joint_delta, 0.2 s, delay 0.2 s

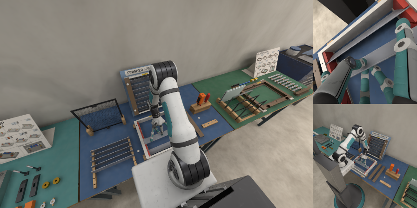R joints 5 50 111 -5 56 -1, 370 -46 72, -61 -2 -80, 80 0 -61, 0, tips 0 -5 145, 96 -31 142, 7 8 148, -5 7 147, -94 -31 144. Torso joints 830. Base. Camera 14 156 922, 59 -26 -77, -40 -92 0

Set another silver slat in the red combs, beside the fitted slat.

R509499508512488485509t502519486i500500500m489489491r516478481l495498496 B500500500
